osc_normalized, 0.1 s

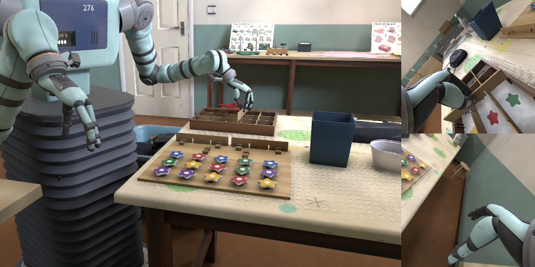R 419 -196 171, 0 0 -100, 100 0 0, 81, tips 13 -10 103, 18 89 104, 3 89 105. L 323 502 66, 8 2 -100, -91 -40 -8, 0, tips 11 -34 104, 17 -44 106, 4 -45 105. Base. Camera 936 -476 364, -61 73 -32, 77 64 0

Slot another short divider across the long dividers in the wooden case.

[0.000, 0.000, 0.000, 0.000, 0.000, 0.000, -1.00, 0.000, 0.000, 0.000, 0.000, 0.000, 0.000, 0.000, 0.000, 0.000, 0.007, -0.001, -0.001, 0.008, 0.003, -0.012, 1.00, 0.000, 0.000, 0.000, 0.000, 0.000, 0.000, 0.000, 0.000, 0.000, 0.000, 0.000, 0.000]
